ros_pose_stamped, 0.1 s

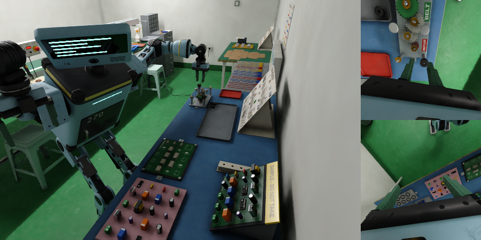R 378 -395 345, 0 0 -100, 0 100 0, 110. L 253 716 126, 0 0 -100, -99 -12 0, 34. Base. Camera 1027 -575 682, -51 69 -51, 81 59 -2
right_pose: {position: {x: 0.3782, y: -0.3952, z: 0.3447}, orientation: {x: 0.000, y: 1.000, z: 0.000, w: 0.001}}
right_gripper: {position: 0.1100}
left_pose: {position: {x: 0.2533, y: 0.7156, z: 0.1259}, orientation: {x: 0.747, y: -0.665, z: 0.000, w: 0.000}}
left_gripper: {position: 0.0337}
base: {forward: 0.0000, left: 0.0000, turn_left: 0.000}

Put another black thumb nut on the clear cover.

right_pose: {position: {x: 0.3786, y: -0.3951, z: 0.3446}, orientation: {x: 0.000, y: 1.000, z: 0.000, w: 0.001}}
left_pose: {position: {x: 0.2829, y: 0.6956, z: 0.1289}, orientation: {x: 0.695, y: -0.719, z: 0.000, w: 0.000}}
left_gripper: {position: 0.0332}
